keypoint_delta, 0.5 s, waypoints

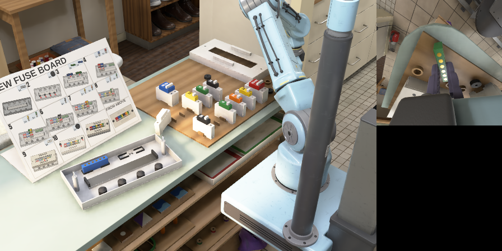R 372 909 1560, 0 100 0, 5 0 -100, 13. Base. Camera 948, -1 59 81, 100 1 0

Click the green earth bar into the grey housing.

R493442497502500487500500513 B500500500
